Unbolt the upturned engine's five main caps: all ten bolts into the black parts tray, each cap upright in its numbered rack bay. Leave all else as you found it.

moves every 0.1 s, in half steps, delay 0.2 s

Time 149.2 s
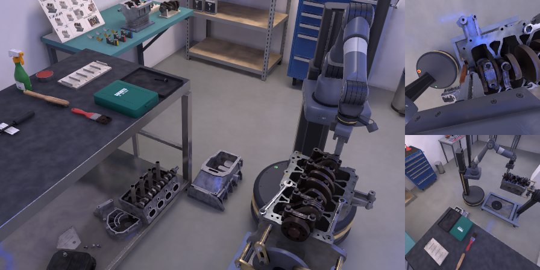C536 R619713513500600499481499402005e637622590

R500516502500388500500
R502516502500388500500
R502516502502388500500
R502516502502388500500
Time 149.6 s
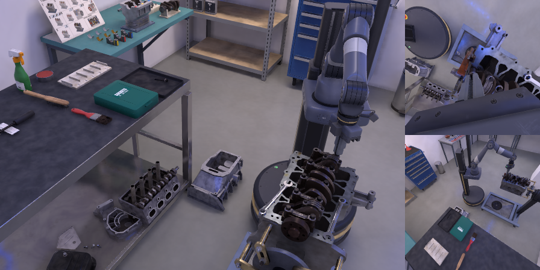C536 R619713513500600499551499414005e637622590

R500516502502388500500
R500516502502388500500
R499516504502388500500
R499516504502388500500
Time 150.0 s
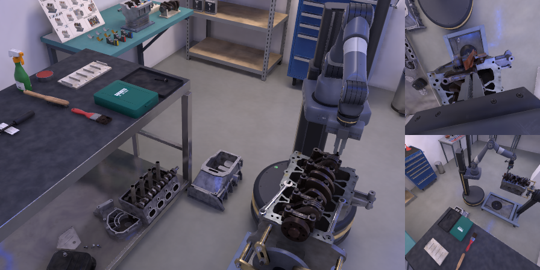C536 R619713513500600499598500479005e637623590

R501516504502388500500
R501516504502390500500
R501516504502390500500
R501516504502388500500
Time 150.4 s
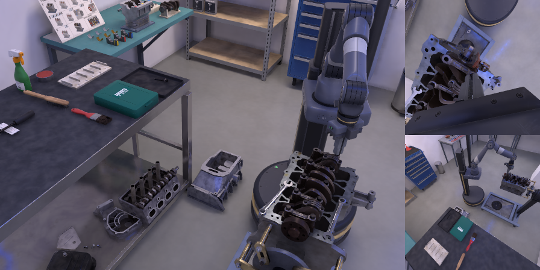C536 R619712513500600499576501565005e637622590

R499516504502386500500
R499516504502388500500
R499516504502388500500
R499516504500388500500
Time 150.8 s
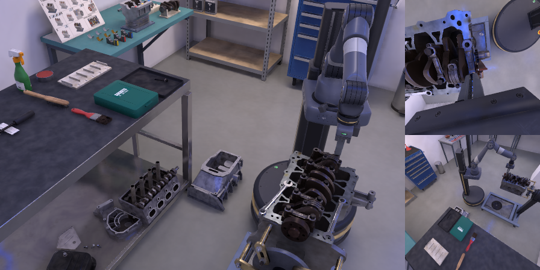C536 R619712513500600499515501599005e637623590

R499516504500390500500
R499516504502390500500
R499516504502396502500
R499516504500432500500
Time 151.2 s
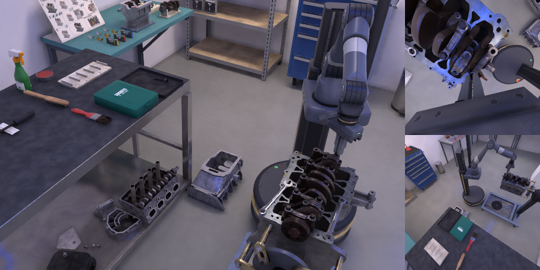C536 R619712513500600499438501578005e637623590

hold
hold
hold
R499504504
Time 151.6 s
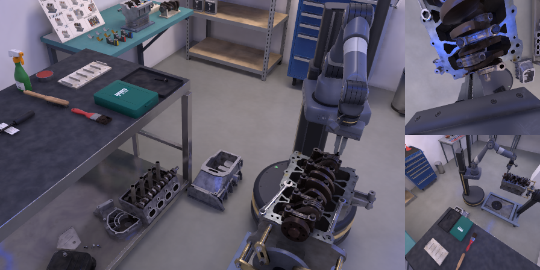C536 R619712513500600499413501548005e637622590

R499494504502502500500
R499492506502514500500
R499492504500532500500
R500496502500564500500
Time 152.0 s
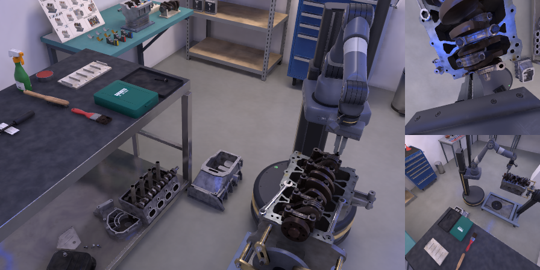C536 R619712513500600500415500552006e637622590

R500498502500592500500
R500500502500606500500
R500500502500606500500
R500500502500608500500
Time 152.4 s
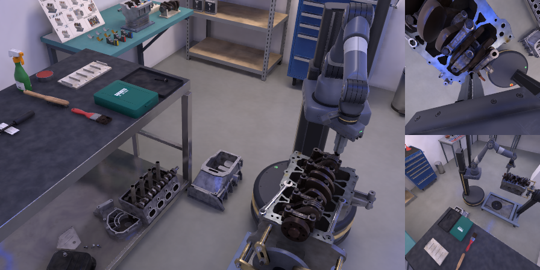C536 R619711513500600500460500592006e637622590

R500498500498608500500
R500498500498608500500
R500500502500608500500
R499500504500608500500
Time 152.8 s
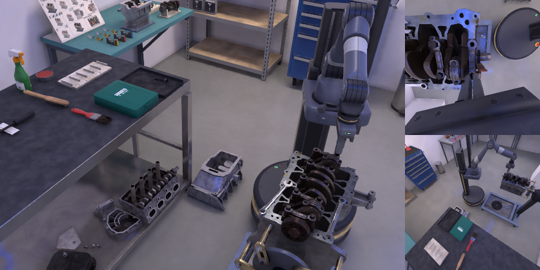C536 R619711513500600499538501592006e637622590

R500500502500608500500
R500500502500608498500
R500500502500608498500
R500498502500608500500
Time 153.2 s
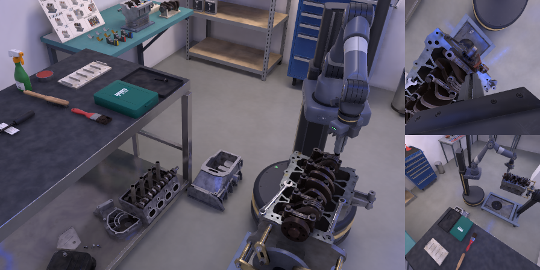C536 R619712513500600500596500527006e637622590

R500498502500606500500
R500498502500606500500
R498500502500606500500
R500500502498608500500
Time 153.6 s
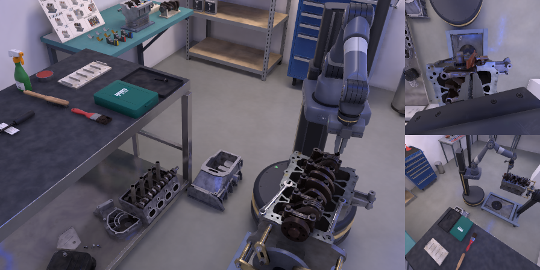C536 R619711513500600500591500458006e637622590

R500498502498608500500
R499498504500608500500
R499500504500606500500
R500500502500606500500
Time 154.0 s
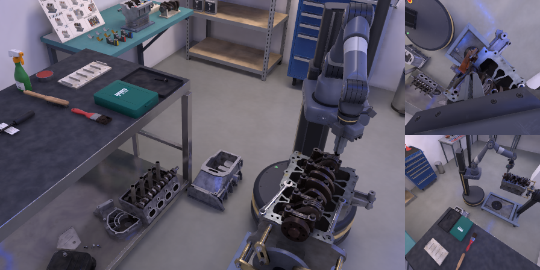C536 R619711513500600500533500405006e637622590

R500498502500606500500
R500498502500606500500
R500498502498606500500
R500498502498608500500
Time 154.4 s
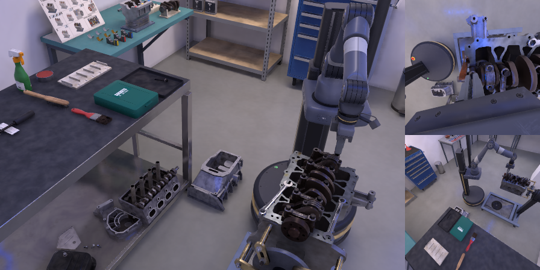C536 R619711513500600500456500410006e637622590

R500498502500608500500
R500500502500608500500
R502500502500600500500
R502504502500562500500
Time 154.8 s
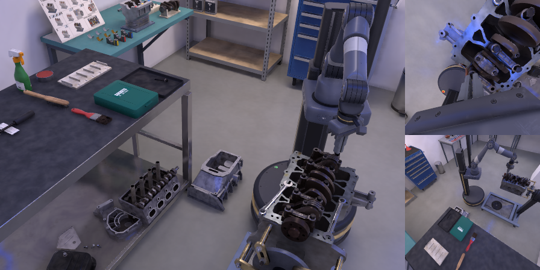C536 R619712513500600500402500480006e637622590

R500508500500522500500
R500514500
R500516502
R500518502
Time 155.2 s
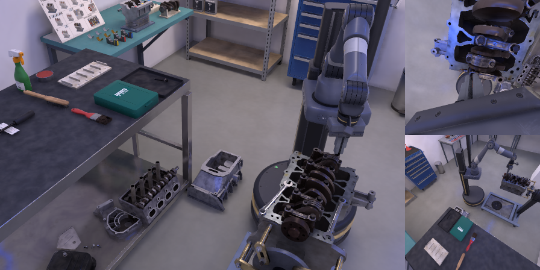C536 R619712513500600500400500498006e637623590

hold
hold
R498518502500484500500
R498518502500462500500
R498518502502432498500
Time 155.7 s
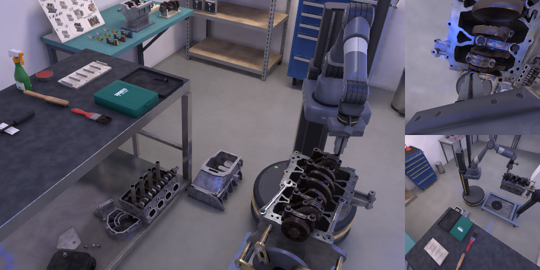C536 R619712513499600499400499497006e637622590

R500516502502406498500
R500516502502394500500
R500516502500390500500
R500516502502390500500
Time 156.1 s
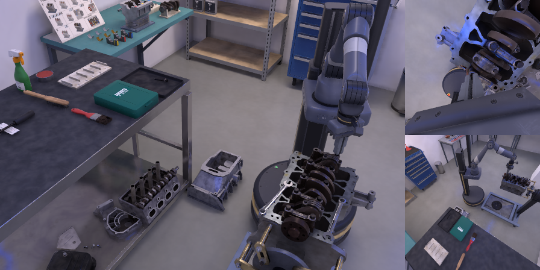C536 R619712513500600499416499446006e637622590

R500516502502392500500
R500516502502390500500
R502516502502392498500
R502516502502392500500
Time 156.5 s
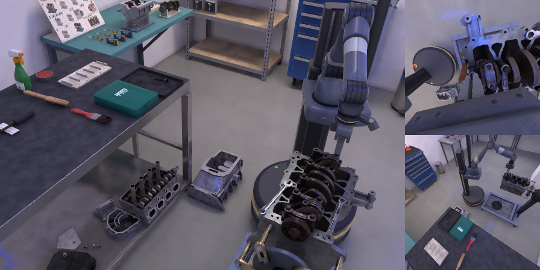C536 R618712513499600499481499402006e637622590

R502516502502390500500
R502516502502388500500
R502516502502390500500
R501516504502390500500
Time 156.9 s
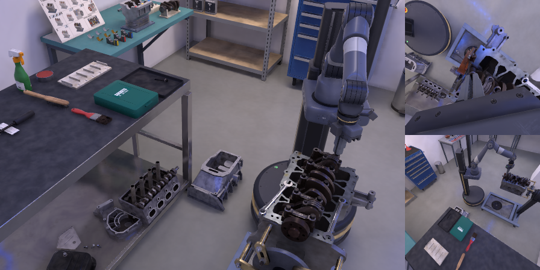C536 R618712513500600499557499418006e637622590

R501516504502392500500
R501516504504390501500
R501518504504390501500
R501518504502390500500
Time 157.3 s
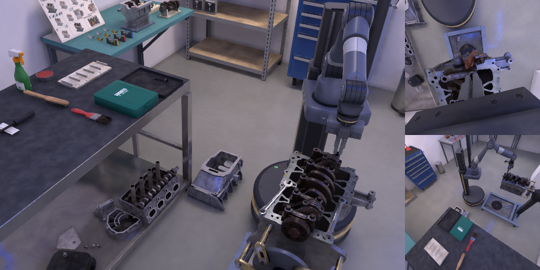C536 R618712513500600499599500484006e637622590

R501518506502390500500
R501518506502390502500
R501518506502390502500
R499516504502390500500
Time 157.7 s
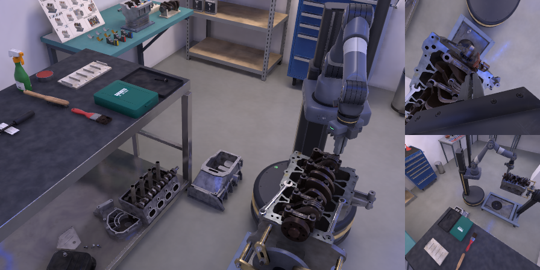C536 R619712513500600499580501560006e637622590

R499516504502392500500
R499516504502390500500
R499516504502390500500
R499516504502392500500
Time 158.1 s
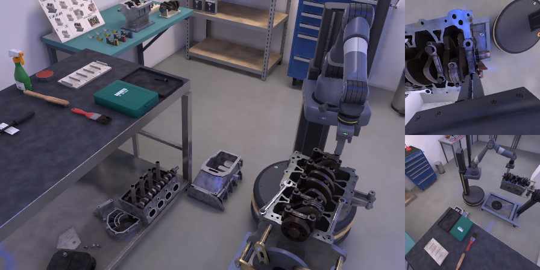C536 R619712513500600499512501599005e637623590

R499516504500390500500
R497516504500388500500
R497516504502398500500
R497516504502436500500
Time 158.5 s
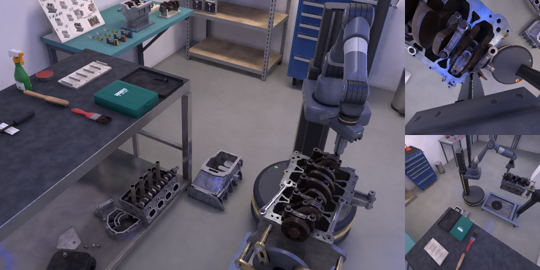C536 R619712513500600499429501571005e637622590

hold
hold
hold
R498504502
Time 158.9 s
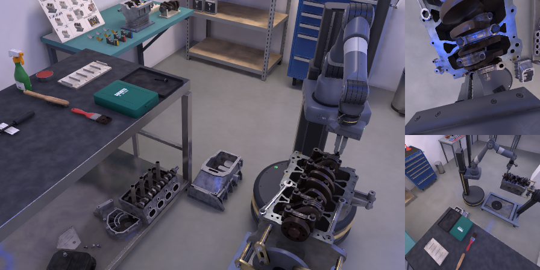C536 R619712513500600499413500548005e637622590

R500492502500502500500
R500490502500514500500
R499494504500532500500
R500500502500564500500
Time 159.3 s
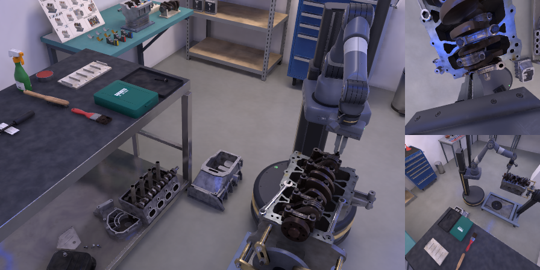C536 R619711513500600500417500555006e637622590

R500500502500592500500
R500498502500604500500
R498498502500608500500
R498500502500606500500
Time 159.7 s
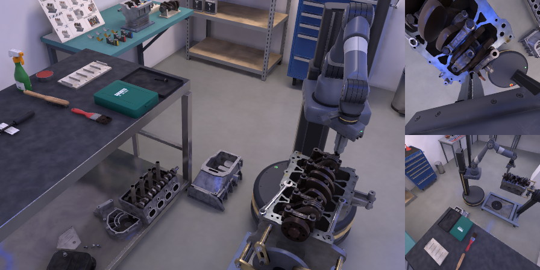C536 R619711513500600500461500592006e637622590

R500500502500608500500
R500500502498608500500
R500500502498606500500
R500500502500608500500
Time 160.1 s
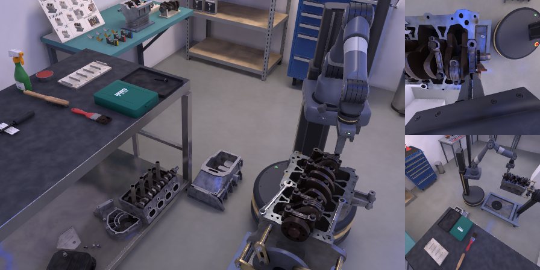C536 R619711513500600499547501588006e637622590

R500498502500608500500
R500498502500608500500
R500498502500608498500
R500498502500606498500
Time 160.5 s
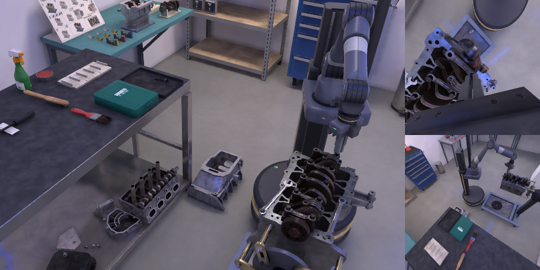C536 R619711513500600500596500526006e637622590

R500498502500606500500
R500498502500606500500
R500500502500608500500
R500500502500608500500
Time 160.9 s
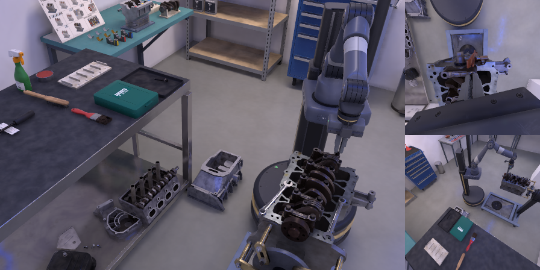C536 R619711513500600500591500459006e637622590

R500500502498606500500
R500498502498608500500
R499498504500606500500
R500500502500606500500
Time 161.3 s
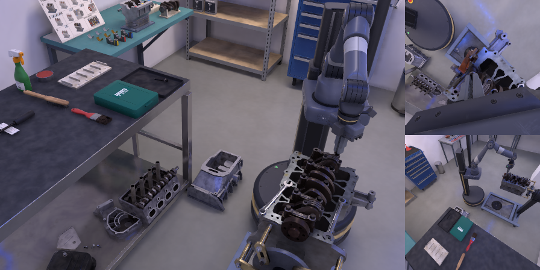C536 R619711513500600500533500406006e637622590

R500500502500606500500
R500498502500608500500
R500498502500606500500
R500498502498608500500
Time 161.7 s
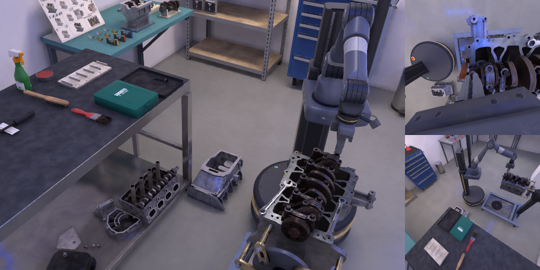C536 R619711513500600500455500410006e637622590

R500498502498608500500
R499498504500606500500
R500500502500598500500
R500504502500562500500
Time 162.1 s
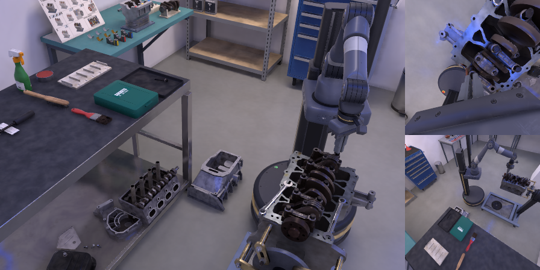C536 R619711513500600500404500470006e637622590

R500510502500524500500
R500514502
R500516502
R500518502
